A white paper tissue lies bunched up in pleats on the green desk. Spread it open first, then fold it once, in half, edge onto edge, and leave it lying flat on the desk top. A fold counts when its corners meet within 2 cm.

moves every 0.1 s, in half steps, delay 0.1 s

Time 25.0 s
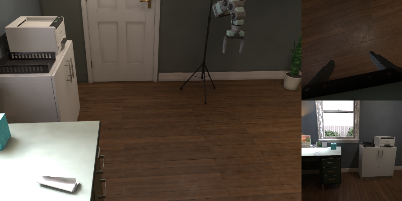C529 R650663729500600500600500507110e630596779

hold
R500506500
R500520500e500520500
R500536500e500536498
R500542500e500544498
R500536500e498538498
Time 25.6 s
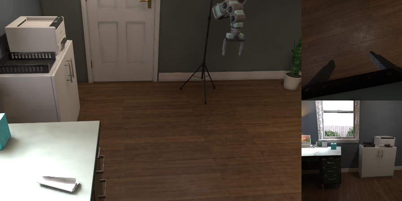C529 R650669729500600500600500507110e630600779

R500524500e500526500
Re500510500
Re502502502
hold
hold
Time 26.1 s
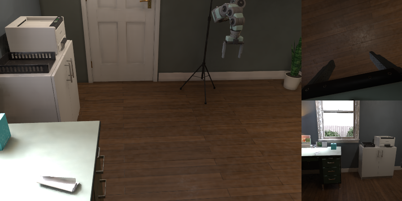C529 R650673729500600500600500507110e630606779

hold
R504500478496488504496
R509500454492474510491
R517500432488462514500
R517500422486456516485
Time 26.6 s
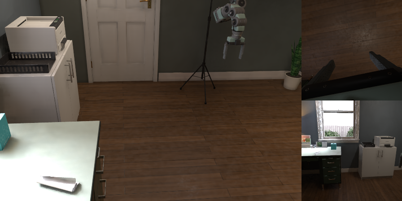C529 R651673723496600496598505519110e633606776

R517502418486454518500
R519500416486454518492
R521500416484454518500
R519500416484454518495
R519500416482454518500
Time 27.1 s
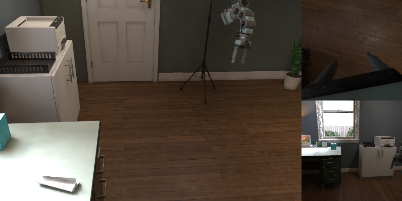C529 R656673701486597481580522555086e647608767

R521500416482452518494
R521500418484452518500
R523498416484454518495
R521498414482454516500
R521498422484456516500e528530482
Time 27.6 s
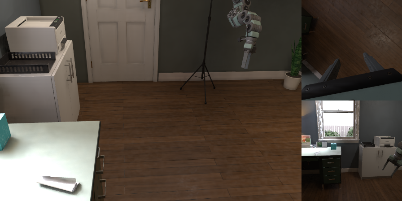C529 R661673681483592465550539577074e660611760

R515498440486466514500e522524486
R511496458488478508500
R506500478492488504500
R502500494496496502503
hold
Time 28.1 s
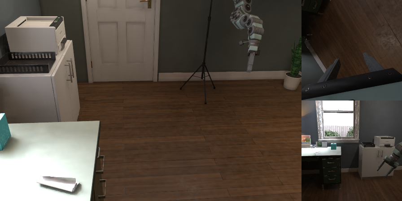C529 R664673667486587452525550583074e666615757

hold
R500500498
R500500498500500500503
R500500500500500500495
hold
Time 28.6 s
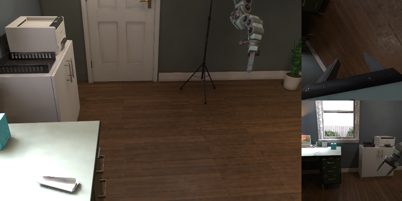C529 R664673667486587452525550583077e666615757

hold
hold
hold
hold
B502497500
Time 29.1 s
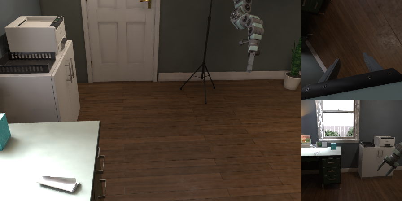C529 R664673667486587452525550583072e666615757

B504494500
R498498498 B506491500
B509488500
B511485500
B513483500
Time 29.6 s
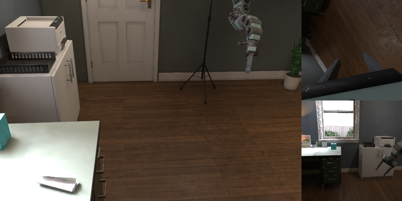C529 R660673664486587452525550583072e662615754

B514480500
B516477500
B518474499
B521471499
B523469500
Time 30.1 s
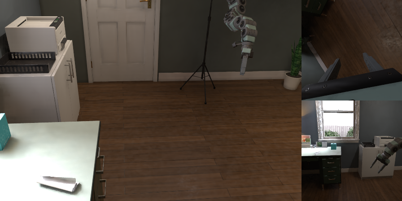C529 R648673654485587452525550583072e651615745

B524467500
B526464500
B528461500
B529459499
B530457499
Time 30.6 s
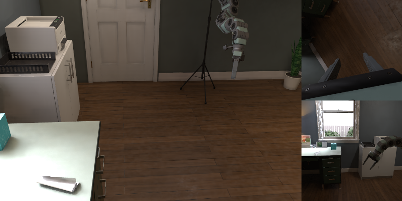C529 R629673638485586452525550583072e633615730

B532455500
B534453500
B535452499
B536450499
B538448500
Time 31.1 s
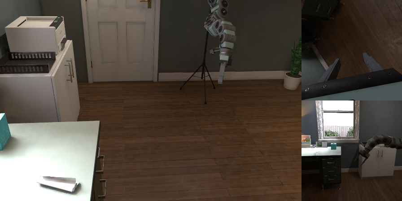C529 R604673618485587452525550583072e609615710

B539446500
B539445499
B540444499
B541443500
B542441500
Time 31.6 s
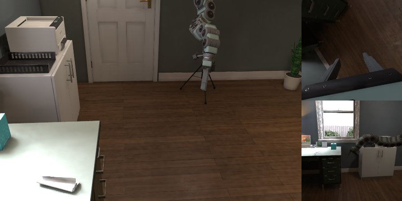C529 R578673597485587452525550583072e580615687

B543440499
B543440499
B543440499
B543440500
B544439500
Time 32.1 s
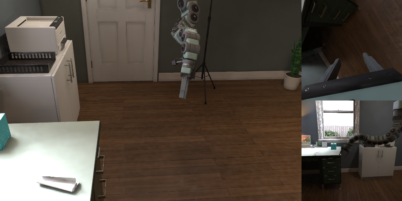C529 R543673569485587452525550583072e548615661

B544439499
B544439499
B544439500
B544439500
B543439499
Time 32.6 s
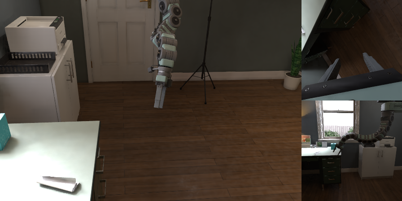C529 R511673543485587452525550583072e516615635

B542440499
B542441499
B542442500
B541444500
B540445499
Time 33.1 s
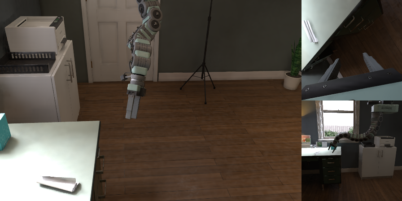C529 R479673517485586452526550583072e484615609

B539446499
B538447500
B537448500
B536450499
B534452499
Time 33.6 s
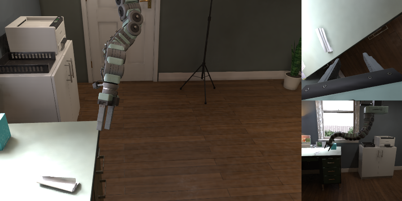C529 R450673495485587452526550583072e456615586

B533454500
B532456500
B530458500
B528460499
B527462499
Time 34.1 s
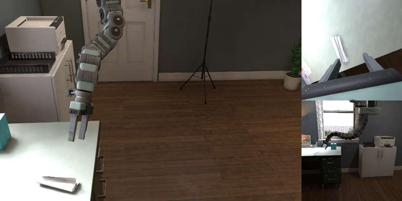C529 R426673476485587452526550583072e432615567

B525465500
B523468500
B522470500
B520482500
B515495500
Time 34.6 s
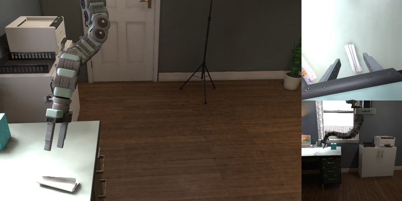C529 R408673462485587452526550582072e413615552

hold
hold
hold
hold
hold
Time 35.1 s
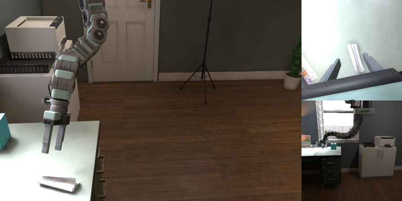C529 R409673459485587452526550583072e412615548

hold
hold
hold
hold
R498516490502498500466
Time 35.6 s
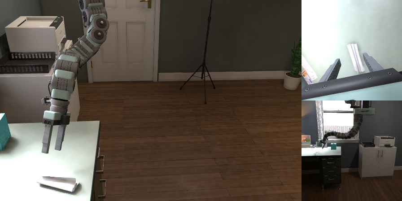C529 R409673459485587452526550583072e412615548

R496534478504498498500
R498548468504496498500
R494556468506496498500
R494552474504496500500
R498544480
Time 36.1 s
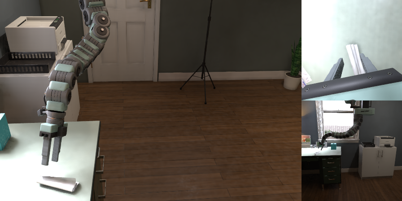C529 R408683452488589456525546586049e419615541

R496538488500498502500
R496534490
R496530488500500500500
R496532494
R498520492
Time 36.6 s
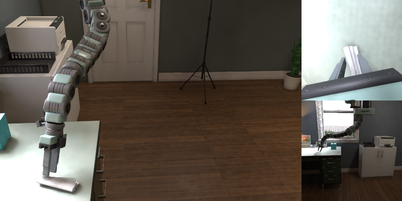C529 R407692449488589456523545586038e424613534

R500516498
hold
hold
hold
R500500500500500500462
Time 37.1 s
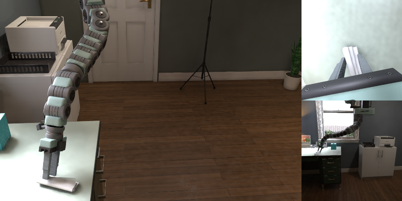C529 R407695448488589456524545586038e425612532

hold
hold
hold
hold
hold
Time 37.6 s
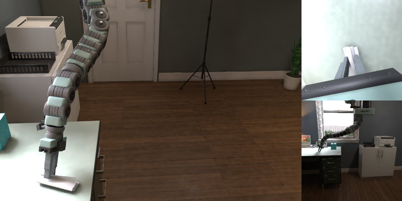C529 R407695448488589456523545586015e425612532

hold
hold
R498498502
R494482504494496500500e484520528
R490460506486490500500e463534557
